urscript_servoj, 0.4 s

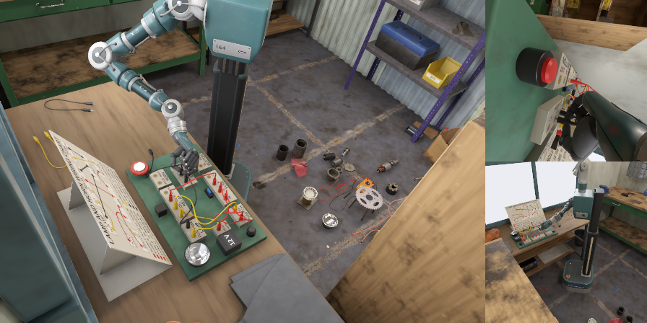R joints 27 51 -74 121 -23 -37 2, 471 -48 841, 86 -12 -50, 13 99 0, 0, tips 16 36 105, 19 56 107, 7 45 63, -10 43 56, -22 42 51. Torso joints 720. Base. Camera 1211 182 1791, -67 -3 -74, -19 97 14
servoj([0.4790, 0.8820, -1.2831, 2.1126, -0.3932, -0.6421, 0.0392])
rq_move(255)
set_thumb([0.016, 0.036, 0.105])
set_index([0.019, 0.056, 0.107])
set_middle([0.007, 0.045, 0.063])
set_ring([-0.010, 0.043, 0.056])
set_little([-0.022, 0.042, 0.051])
set_torso([0.720])
set_base([0.000, 0.000, 0.0000])

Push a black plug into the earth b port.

servoj([0.4717, 0.8799, -1.2843, 2.1023, -0.4022, -0.6388, 0.0423])
set_thumb([0.021, 0.050, 0.099])
set_index([0.022, 0.041, 0.099])
set_middle([0.007, 0.044, 0.063])
set_little([-0.021, 0.042, 0.051])
set_base([0.000, 0.000, 0.0002])
